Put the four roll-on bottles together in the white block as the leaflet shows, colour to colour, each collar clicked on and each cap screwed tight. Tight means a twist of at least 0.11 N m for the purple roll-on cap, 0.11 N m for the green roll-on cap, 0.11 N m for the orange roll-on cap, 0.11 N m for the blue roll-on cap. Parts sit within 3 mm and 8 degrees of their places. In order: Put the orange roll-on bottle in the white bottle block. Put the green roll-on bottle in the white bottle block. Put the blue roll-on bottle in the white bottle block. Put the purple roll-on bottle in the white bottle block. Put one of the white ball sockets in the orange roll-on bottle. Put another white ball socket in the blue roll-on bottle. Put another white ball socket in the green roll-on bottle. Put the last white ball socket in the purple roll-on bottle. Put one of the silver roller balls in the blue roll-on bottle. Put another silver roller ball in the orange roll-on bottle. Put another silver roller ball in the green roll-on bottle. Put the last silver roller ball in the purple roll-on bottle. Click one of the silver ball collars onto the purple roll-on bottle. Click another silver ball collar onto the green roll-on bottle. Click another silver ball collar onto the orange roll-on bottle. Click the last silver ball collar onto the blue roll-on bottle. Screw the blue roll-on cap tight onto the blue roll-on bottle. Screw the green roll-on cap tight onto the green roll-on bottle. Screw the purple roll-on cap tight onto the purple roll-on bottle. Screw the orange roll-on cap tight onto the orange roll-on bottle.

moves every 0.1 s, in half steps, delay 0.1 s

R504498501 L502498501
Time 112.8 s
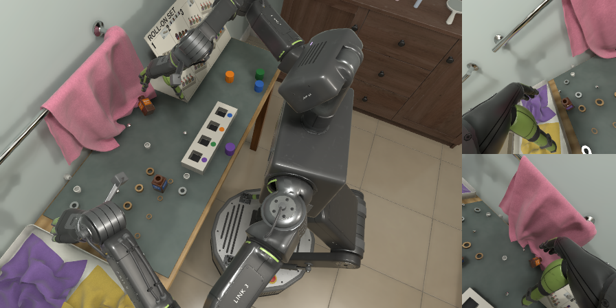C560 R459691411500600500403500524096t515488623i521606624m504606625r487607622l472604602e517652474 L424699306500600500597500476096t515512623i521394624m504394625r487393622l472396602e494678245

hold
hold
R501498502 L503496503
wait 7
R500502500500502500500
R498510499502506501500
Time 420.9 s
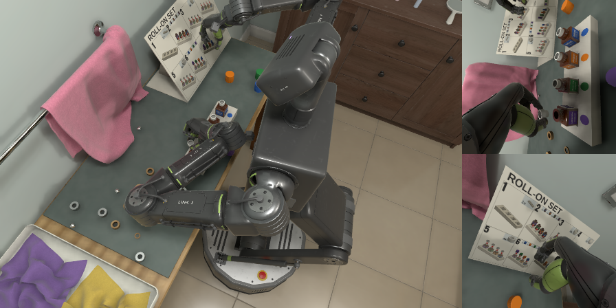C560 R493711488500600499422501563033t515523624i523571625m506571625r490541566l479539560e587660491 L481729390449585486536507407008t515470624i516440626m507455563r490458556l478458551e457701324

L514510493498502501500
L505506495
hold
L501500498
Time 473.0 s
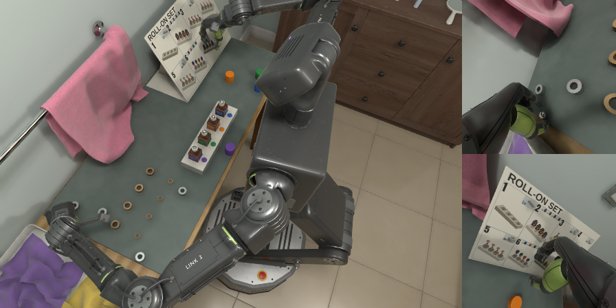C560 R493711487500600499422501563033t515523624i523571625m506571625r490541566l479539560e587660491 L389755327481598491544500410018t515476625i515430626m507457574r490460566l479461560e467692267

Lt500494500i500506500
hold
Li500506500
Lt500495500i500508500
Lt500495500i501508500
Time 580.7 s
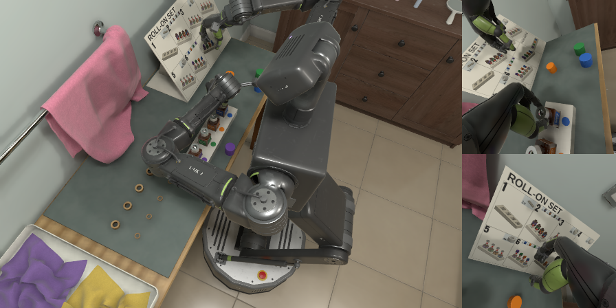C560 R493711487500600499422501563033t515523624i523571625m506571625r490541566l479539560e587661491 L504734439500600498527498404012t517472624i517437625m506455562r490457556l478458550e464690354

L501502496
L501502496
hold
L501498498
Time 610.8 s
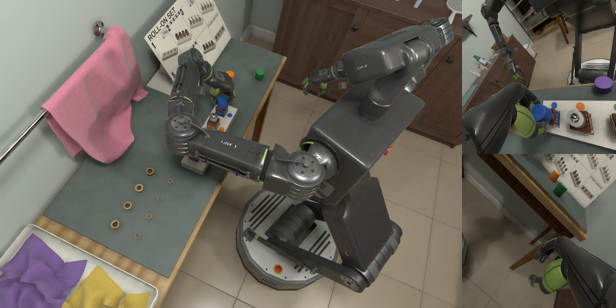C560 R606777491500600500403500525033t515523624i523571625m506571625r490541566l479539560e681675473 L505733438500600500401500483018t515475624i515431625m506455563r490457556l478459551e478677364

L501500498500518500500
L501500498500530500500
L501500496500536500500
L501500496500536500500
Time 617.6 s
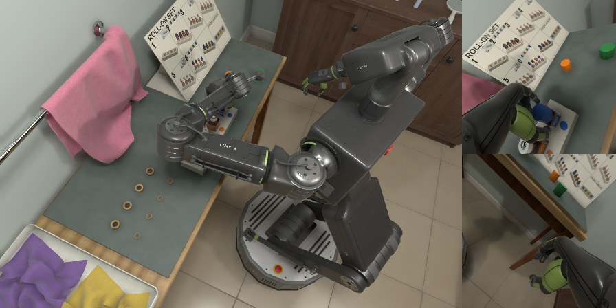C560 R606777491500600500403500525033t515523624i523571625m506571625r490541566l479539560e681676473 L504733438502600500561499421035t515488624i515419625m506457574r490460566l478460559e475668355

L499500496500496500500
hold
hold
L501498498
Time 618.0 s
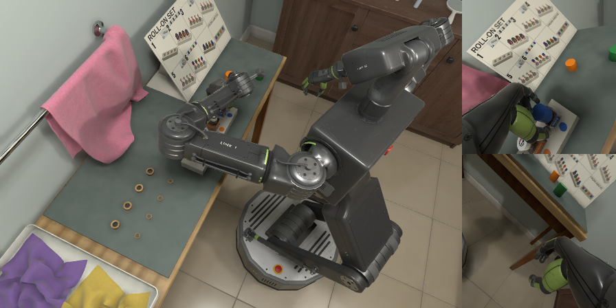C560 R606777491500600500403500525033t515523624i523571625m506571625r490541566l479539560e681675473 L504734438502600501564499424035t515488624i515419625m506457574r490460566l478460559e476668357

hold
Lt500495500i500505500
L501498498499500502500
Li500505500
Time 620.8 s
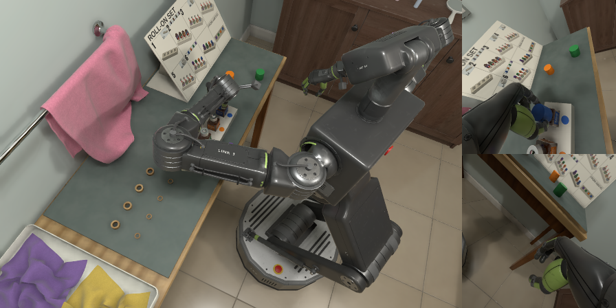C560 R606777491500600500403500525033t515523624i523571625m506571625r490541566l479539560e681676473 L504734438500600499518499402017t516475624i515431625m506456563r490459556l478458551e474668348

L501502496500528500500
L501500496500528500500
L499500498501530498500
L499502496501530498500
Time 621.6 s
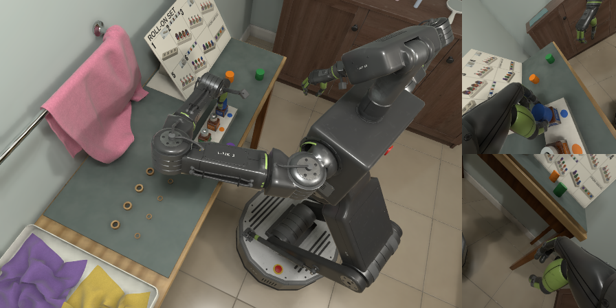C560 R606777491500600500403500525033t515523624i523571625m506571625r490541566l479539560e681676473 L504734438500600500475500403018t516475624i515431625m506455563r490457556l478458551e474667345

L501500496500530500500
L501500496500528500500
L501502496498528499500
L501502496498530499500
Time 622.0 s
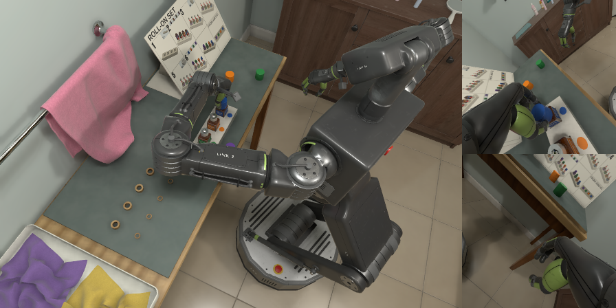C560 R606777491500600500403500525033t515523624i523571625m506571625r490541566l479539560e681676473 L504734438500600500455500411018t516475624i515431625m506455563r490457556l478458551e473670346

L499500496500530500500
L499500496500530500500
L501502498500530500500
L501502498500528500500
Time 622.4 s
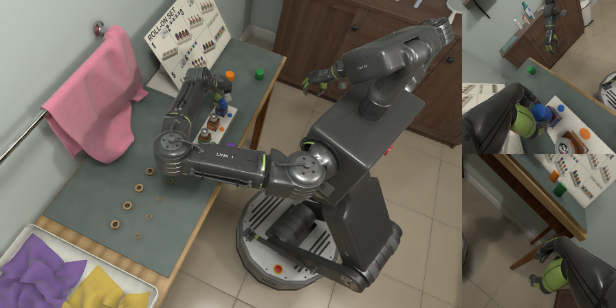C560 R606777491500600500403500525033t515523624i523571625m506571625r490541566l479539560e681676473 L504734438500600500436500423018t516475624i515431625m506455563r490457556l478458551e474674348

L499500496498528499500
L501500496498530499500
L501502496500530500500
L499500496500528500500
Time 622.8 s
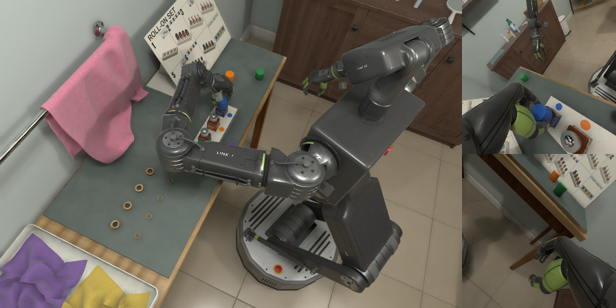C560 R606777491500600500403500525033t515523624i523571625m506571625r490541566l479539560e681675473 L504734438500600500421500439018t516475624i516431625m506455563r490457556l478458551e475677352

L499500496500528500500
L501502498500530500500
L501502498499530502500
L499500496499528502500
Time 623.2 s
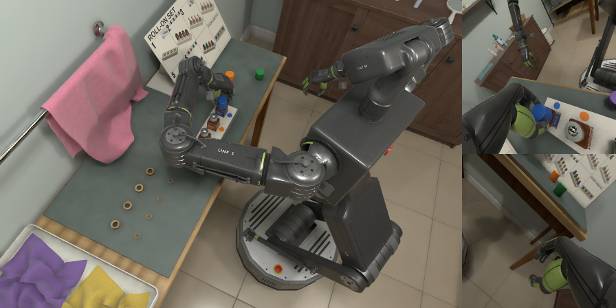C560 R606777491500600500403500525033t515523624i523571625m506571625r490541566l479539560e681675473 L504734438500600500409500458018t516475624i516431625m506455563r490457556l478458551e476679356

L499500496500528500500
L499500496498530499500
L499500498498530501500
L499502498499528502500
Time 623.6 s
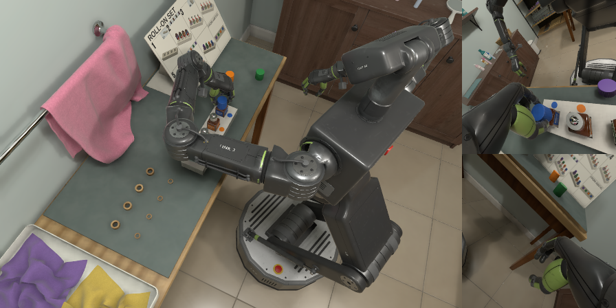C560 R606777491500600500403500525033t515523624i523571625m506571625r490541566l479539560e681675473 L504734438500600500402500479018t516475624i515431625m506455563r490457556l478458551e478680362

L499500496500528500500
L499500496500530500500
L499500498499530502500
L499500498499528502500
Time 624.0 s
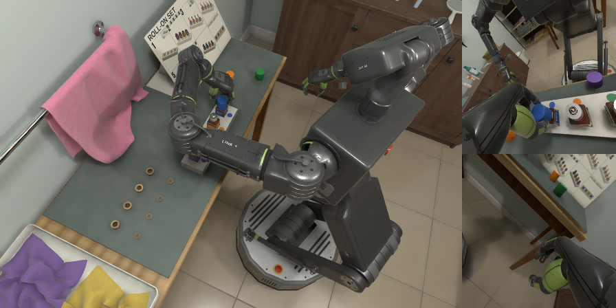C560 R606777491500600500403500525033t515523624i523571625m506571625r490541566l479539560e681675473 L504734438500600500400500500018t516475624i515431625m506455563r490457556l478458551e480681367

L499502496499528502500
L499500496500530500500
L499500498500530500500
L499502498499528502500
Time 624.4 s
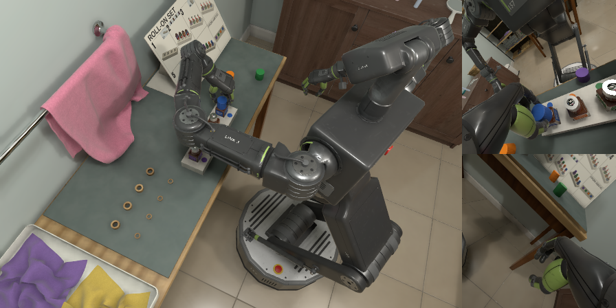C560 R606777491500600500403500525033t515523624i523571625m506571625r490541566l479539560e681675473 L504734438500600500402500522018t516475624i515431625m506455563r490457556l478458551e483681373

L501500498499528502500
L499500498499530502500
L499500498500530500500
L499500496500528500500
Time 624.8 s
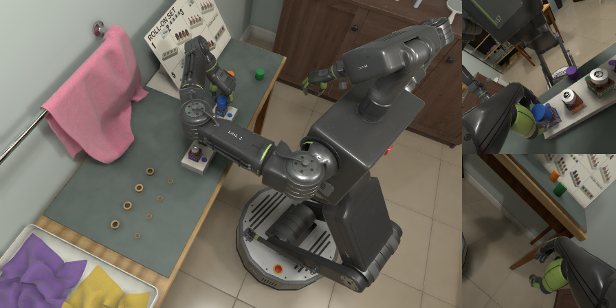C560 R606777491500600500403500525033t515523624i523571625m506571625r490541566l479539560e681675473 L504734438500600500410500543018t516475624i515431625m506455563r490457556l478458551e486681379

L499500496499528502500
L499500498499528502500
L501500498499530502500
L499500498499530502500
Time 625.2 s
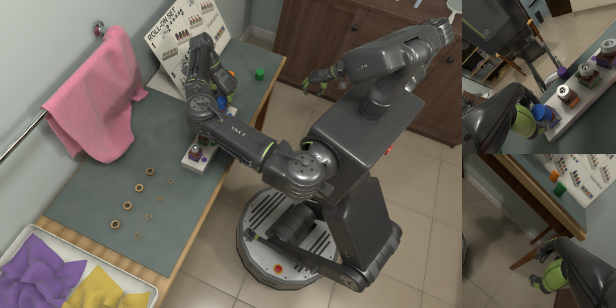C560 R606777491500600500403500525033t515523624i523571625m506571625r490541566l479539560e681675473 L504734438500600500421500561018t516475624i515431625m506455563r490457556l478458551e489681383

L499500498500528500500
L499500498500528500500
L499500498501530502500
L499500498501528502500
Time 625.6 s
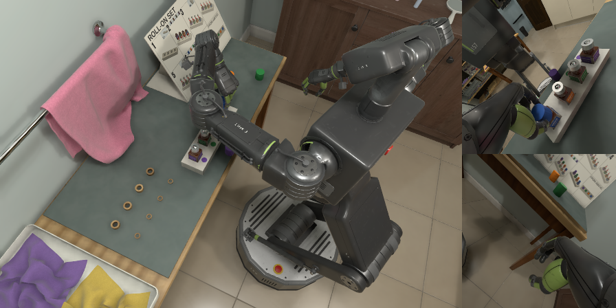C560 R606777491500600500403500525033t515523624i523571625m506571625r490541566l479539560e681675473 L504734438500600500436500577018t516475624i515431625m506455563r490457556l478458551e492680387

L501500498500528500500
L499500498500530500500
L499500498499524502500
L499500498499512502500
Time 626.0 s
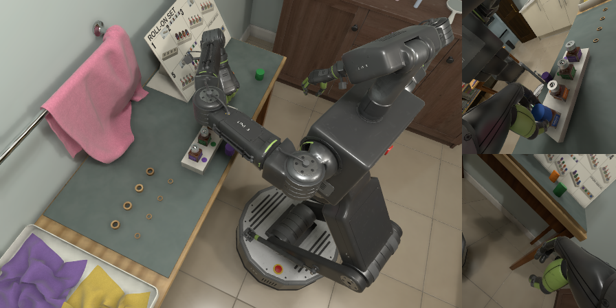C560 R606777491500600500403500525033t515523624i523571625m506571625r490541566l479539560e681675473 L504734438500600500454500589018t516475624i515431625m506455563r490457556l478458551e495679389

hold
L499500498502500501500
hold
hold
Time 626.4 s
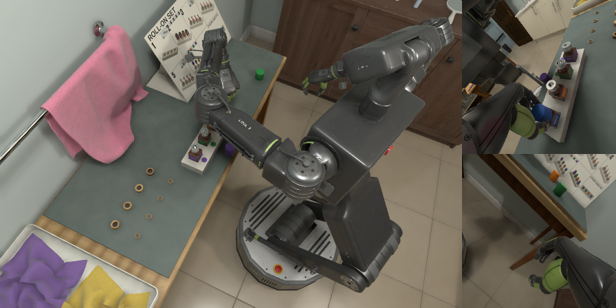C560 R606777491500600500403500525033t515523624i523571625m506571625r490541566l479539560e681675473 L504734438500600500457500590018t516475624i515431625m506455563r490457556l478458551e495678390

Lt501492498i501509498e501488502
L499498498t500499500i500502500
Lt500502500i500498500
Lt500504500i500496500
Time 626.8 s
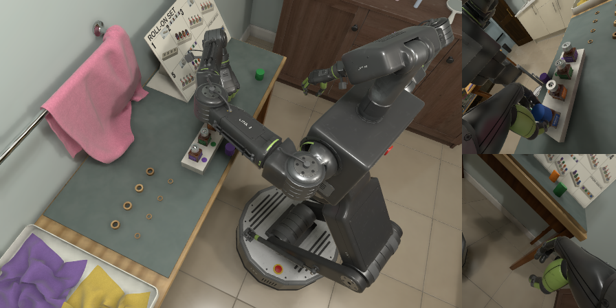C560 R606777491500600500403500525033t515523624i523571625m506571625r490541566l479539560e681676473 L504734438500600500457500590019t516476624i515430625m506455563r490457556l478458551e495677390

Lt500508500i500492500m500501502r500501501l500501501
Lt500511500i500489500m500501505r500501502l500500503
Lt500508500i500492500m500500506r500501505l500501503
Lm500500506r500501504l501502506
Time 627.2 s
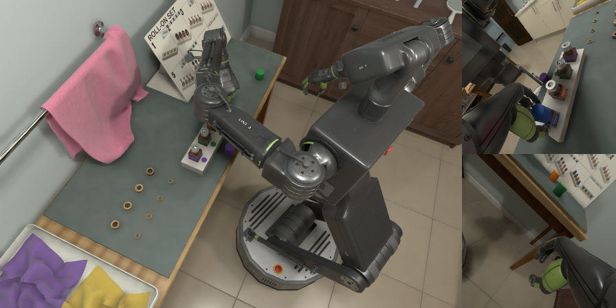C560 R606777491500600500403500525033t515523624i523571625m506571625r490541566l479539560e681676473 L504734438500600500457500590032t516485624i515421626m506456566r490458557l478459553e495677390

Lm500500506r500501507
Lm500501505l500500503
Lr500501505l500500502
Lm500500502r500500502
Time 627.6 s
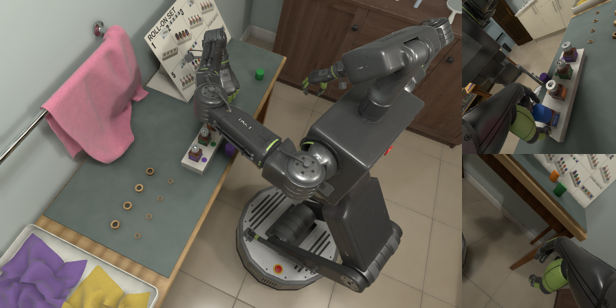C560 R606777491500600500403500525033t515523624i523571625m506571625r490541566l479539560e681676473 L504734438500600500457500590035t515488624i515419625m506456573r490459564l478460558e495677390

L501498496500486500500e498490499
L501498496500450500500l501500501
L501498496500420500500
L499500498500408500500e461508451
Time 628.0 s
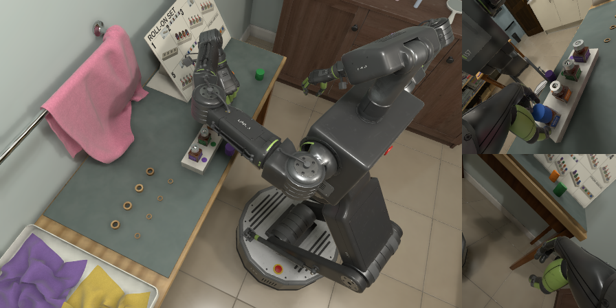C560 R606777491500600500403500525033t515523624i523571625m506571625r490541566l479539560e681676473 L504734438499600500436500577036t515488624i515419625m506456574r490459566l479461559e493676388

L499500498500406500500
L501498498500404500500
L501498496502404499500
L501498496502406499500
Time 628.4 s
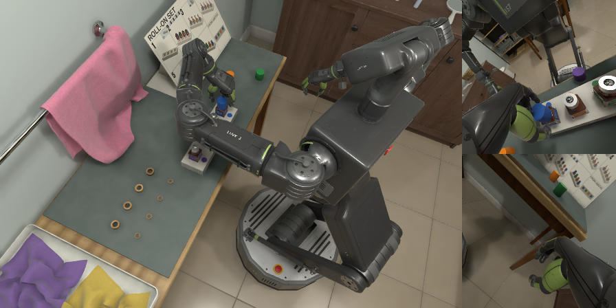C560 R606777491500600500403500525033t515523624i523571625m506571625r490541566l479539560e681676473 L504734438499600499401499517036t515488624i515419625m506456574r490459566l479460559e484678376

L501498496502406501500e463496412
L501498498502406501500
L501496498502408499500
L499498498502410499500e482470435
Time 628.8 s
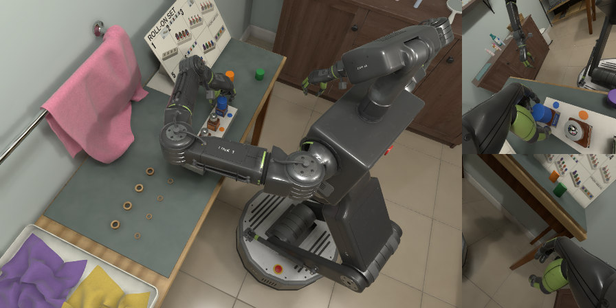C560 R606777491500600500403500525033t515523624i523571625m506571625r490541566l479539560e681675473 L504734438500600499414499449036t515488624i515418625m506456574r490459566l479460559e476678358

L499498498502414501500
L501496498502424501500
L502496499502434499500
L502498499501436498500
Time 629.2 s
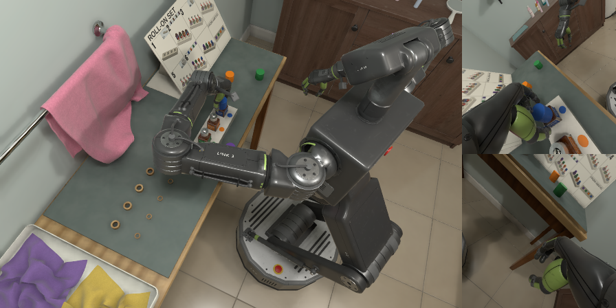C560 R606777491500600500403500525033t515523624i523571625m506571625r490541566l479539560e681676473 L504734438500600500458499409036t515488624i515418625m506456574r490459566l479460559e474670347

L501498496498434499500e499494496
L499498496500434500500
L499500498500428500500
L498498499500416500500
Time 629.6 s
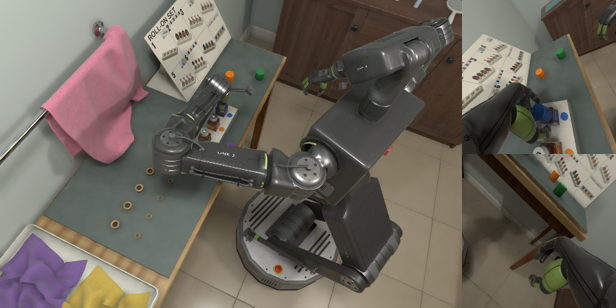C560 R606777491500600500403500525033t515523624i523571625m506571625r490541566l479539560e681676473 L504734438501600499506499400036t515488624i515418625m506456574r490459566l479460559e474668346

L500498500500408500500
L500498500501406502500
L500498500499406502500e522508580
L501498498500404500500
